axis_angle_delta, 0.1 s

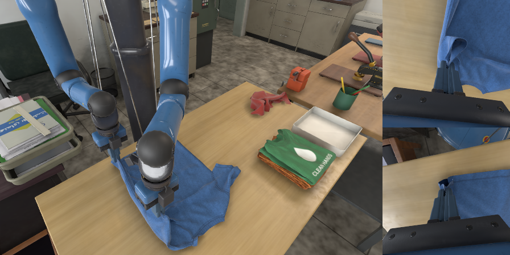R 337 -6 55, 4 -5 -100, -66 75 -6, 2. L 557 174 98, 6 -7 -100, -66 75 -9, 3. Base. Camera 849 257 650, -75 1 -66, 1 100 0

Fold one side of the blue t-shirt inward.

right position: -0.9 1.1 0.1; rotation: -0.79 -0.61 0.02 1.6; gripper: 0.0
left position: -2.5 2.7 0.0; rotation: -0.77 -0.63 -0.01 2.0; gripper: 0.0
base: 0.0 0.0 0.0
